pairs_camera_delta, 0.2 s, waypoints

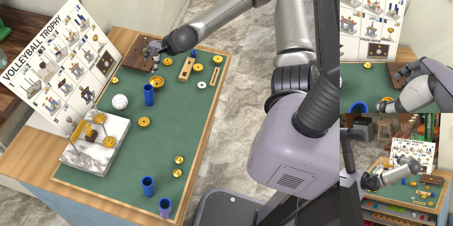R -69 -164 957, -34 66 67, -45 -74 51, 33, tips 13 8 105, 12 70 105, 5 36 62, -8 34 55. Base. Camera 866, -1 -56 -83

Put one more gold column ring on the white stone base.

position x=+23 y=-42 z=+30 rotation rx=+0.5 ry=+2.7 rz=+3.0 grip=+1 thumb thumb_x=+0 thumb_y=+0 thumb_z=+0 index index_x=+0 index_y=+0 index_z=+0 middle middle_x=+0 middle_y=+0 middle_z=+0 ring ring_x=+0 ring_y=+0 ring_z=+0 | base forward=+0 left=+0 turn_left=+0.0
